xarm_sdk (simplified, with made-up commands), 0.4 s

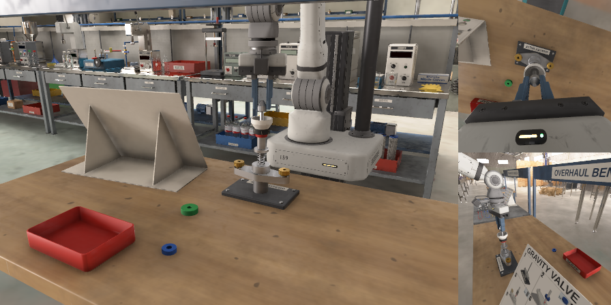R 457 14 245, 0 0 -100, -35 94 0, 21. Base. Camera 1275 421 420, -81 -50 -31, -52 85 -1
arm.set_servo_cartesian([456.8, 14.3, 245.3, -179.9, -0.3, -159.3])
arm.set_gripper_position(161)
base.move(0.0, 0.0, 0.0)

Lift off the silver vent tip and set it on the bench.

arm.set_servo_cartesian([456.9, 14.3, 245.1, -179.8, -0.2, -159.3])
arm.set_gripper_position(105)
base.move(0.2, 0.0, 0.0)
